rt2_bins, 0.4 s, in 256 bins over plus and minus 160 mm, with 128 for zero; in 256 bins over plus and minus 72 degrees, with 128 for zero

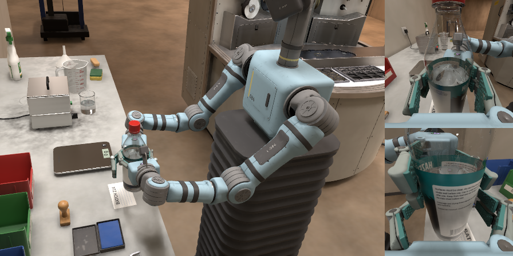R 504 4 136, 19 95 -26, 98 -20 0, 112. L 501 -23 192, 7 -98 -18, -100 -7 0, 68. Camera 676 873 870, -32 -79 -53, -94 32 9

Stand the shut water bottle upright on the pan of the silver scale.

0 128 127 128 128 128 128 114 128 127 128 128 128 128 114
